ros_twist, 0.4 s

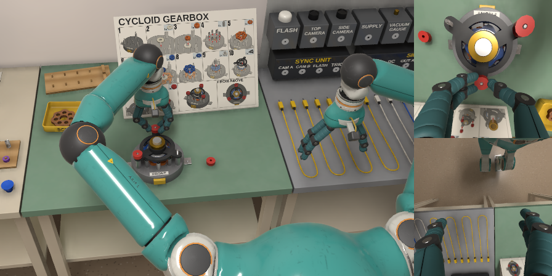R 346 -136 206, 0 0 -100, 0 100 0, 126, tips 0 -75 146, 12 74 147, -12 74 147. L 578 279 88, 0 -3 -100, -2 100 -3, 15, tips 0 16 145, 12 -16 146, -12 -16 146. Base. Camera -420 301 1081, 68 -12 -72, -13 -99 4

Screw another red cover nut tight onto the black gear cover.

right_twist: {linear: {x: 0.000, y: 0.000, z: 0.000}, angular: {x: 0.00, y: 0.00, z: 0.00}}
right_gripper: {position: 0.126}
right_thumb: {thumb_x: 0.000, thumb_y: 0.000, thumb_z: 0.000}
right_index: {index_x: 0.000, index_y: 0.000, index_z: 0.000}
right_middle: {middle_x: 0.000, middle_y: 0.000, middle_z: 0.000}
left_twist: {linear: {x: 0.003, y: -0.002, z: 0.001}, angular: {x: 0.00, y: 0.01, z: -2.09}}
left_gripper: {position: 0.000}
left_thumb: {thumb_x: 0.000, thumb_y: -0.013, thumb_z: -0.012}
left_index: {index_x: 0.000, index_y: 0.012, index_z: -0.008}
left_middle: {middle_x: 0.000, middle_y: 0.014, middle_z: -0.008}
cmd_vel: {linear: {x: 0.000, y: 0.000}, angular: {z: 0.000}}
